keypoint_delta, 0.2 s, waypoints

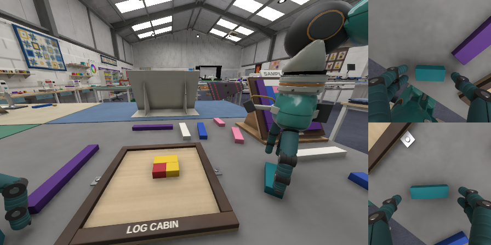R 198 169 218, 0 100 0, 53 0 85, 114, tips 0 -66 146, 12 65 147, -12 65 147. L -274 192 84, 11 99 -10, 68 0 73, 86, tips 0 52 145, 12 -51 147, -12 -51 147. Base. Camera 216, 0 33 94, 100 0 0

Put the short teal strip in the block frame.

R500500500498500496502500504t500500500i500500500m500500500 L501505500503500503497500497t500500500i500499500m500499500
